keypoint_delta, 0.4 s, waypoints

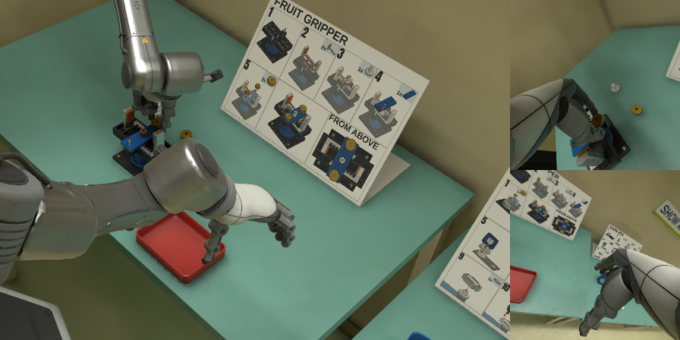R 55 876 723, 0 100 0, 89 0 46, 104, tips 9 -10 133, 25 112 135, 7 113 135, -11 113 131. L -118 1033 1167, 0 100 0, 60 0 -80, 16, tips 15 -28 134, 16 -74 136, 7 -47 80, -11 -44 71. Base. Camera 1132, 6 70 71, 100 -9 0

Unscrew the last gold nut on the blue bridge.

R500500500500500499500500499 L500500500496500507504499495t500496500i500505499m500500500r500500500 B500500500
